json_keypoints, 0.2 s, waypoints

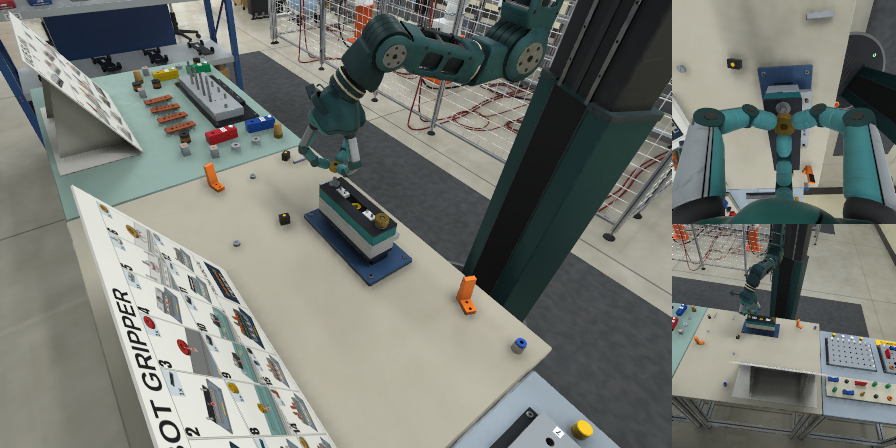R 437 62 137, 0 0 -100, -100 10 0, 20, tips 0 -18 135, 16 9 135, -16 9 136. Base. Camera 539 657 551, -13 -72 -68, -99 14 4
{"arm": {"points": [437.7, 62.0, 256.8, 457.5, 59.9, 136.8, 417.5, 63.9, 136.9], "thumb": [0.0, -18.1, 135.1], "index": [16.2, 9.4, 135.2], "middle": [-15.9, 9.2, 135.5]}, "base": [0.0, 0.0, 0.000]}

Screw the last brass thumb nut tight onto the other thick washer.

{"arm": {"points": [437.9, 62.6, 254.2, 450.5, 62.2, 134.2, 424.8, 64.7, 134.2], "thumb": [0.0, -15.1, 133.0], "index": [10.2, 6.4, 131.2], "middle": [-8.9, 5.2, 130.5]}, "base": [-0.1, 0.0, 0.000]}
